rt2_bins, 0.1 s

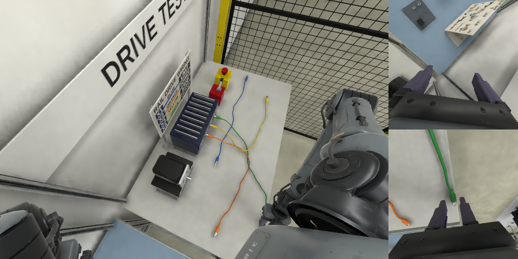R -57 -233 37, -17 39 -91, -92 -40 0, 32. L 309 217 476, -10 46 -88, 53 77 34, 94. Base. Head -46 63. Camera 204 -45 877, 32 -32 -89, -72 -70 0

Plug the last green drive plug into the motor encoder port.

0 128 128 124 128 128 128 169 128 128 128 128 128 128 0 128 128 128 128 128
